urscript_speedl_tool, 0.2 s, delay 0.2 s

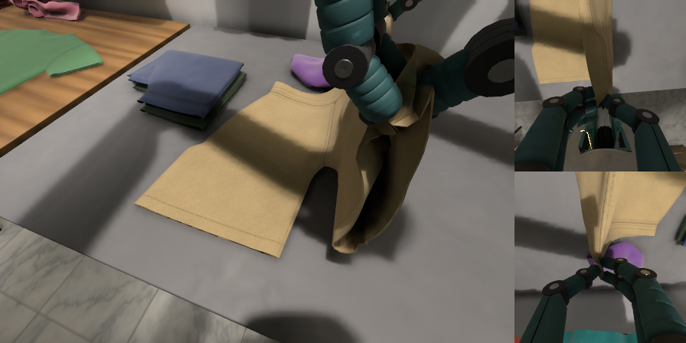R 171 90 341, 10 96 26, -94 0 35, 0, tips 0 -8 144, 12 8 146, -12 8 145. L 64 46 83, 0 100 0, 88 0 -47, 0, tips 0 7 143, 12 -8 145, -12 -9 146. Base. Head 20 52. Camera 1026, 0 79 62, 100 0 0

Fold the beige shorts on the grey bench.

speedl(in_tool([0.002, -0.066, 0.020, -0.02, 0.07, 0.01]), a=5) # right
rq_move(255) # right
set_thumb([0.000, 0.000, 0.000]) # right
set_index([0.000, 0.000, 0.000]) # right
set_middle([0.000, 0.000, 0.000]) # right
speedl(in_tool([0.009, 0.131, 0.027, -0.02, 0.01, -0.13]), a=5) # left
rq_move(255) # left
set_thumb([0.000, 0.000, 0.000]) # left
set_index([0.000, 0.000, 0.000]) # left
set_middle([0.000, 0.000, 0.000]) # left
set_base([0.000, 0.000, 0.00])
set_head([0.00, 0.00])
